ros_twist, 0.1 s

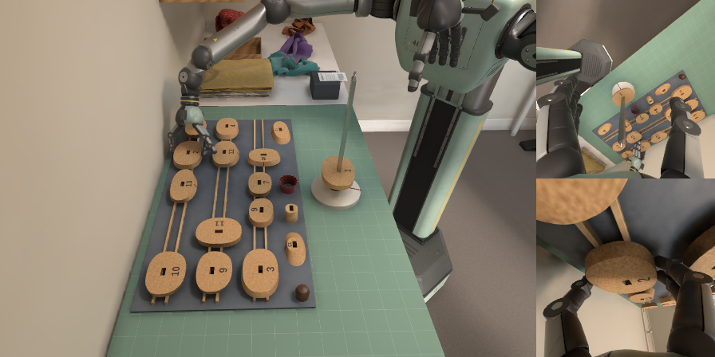R 732 -428 836, 39 39 -84, -65 76 5, 89, tips 0 -55 145, 23 47 147, 0 51 147, -23 98 133. L 433 147 1245, -2 12 -99, 98 19 0, 126, tips 0 76 145, 23 -74 147, 0 -74 147, -23 -74 147. Base. Camera 1121 489 1575, -46 -58 -67, -78 62 0

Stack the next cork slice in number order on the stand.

right_twist: {linear: {x: 0.000, y: 0.000, z: 0.000}, angular: {x: 0.00, y: 0.00, z: 0.00}}
right_gripper: {position: 0.073}
right_thumb: {thumb_x: 0.000, thumb_y: 0.000, thumb_z: 0.000}
right_index: {index_x: 0.000, index_y: -0.003, index_z: -0.009}
right_middle: {middle_x: 0.000, middle_y: 0.000, middle_z: 0.000}
right_ring: {ring_x: 0.000, ring_y: -0.017, ring_z: 0.015}
left_twist: {linear: {x: 0.000, y: 0.000, z: 0.000}, angular: {x: 0.00, y: 0.00, z: 0.00}}
left_gripper: {position: 0.126}
left_thumb: {thumb_x: 0.000, thumb_y: 0.000, thumb_z: 0.000}
left_index: {index_x: 0.000, index_y: 0.000, index_z: 0.000}
left_middle: {middle_x: 0.000, middle_y: 0.000, middle_z: 0.000}
left_ring: {ring_x: 0.000, ring_y: 0.000, ring_z: 0.000}
cmd_vel: {linear: {x: 0.000, y: 0.000}, angular: {z: 0.00}}
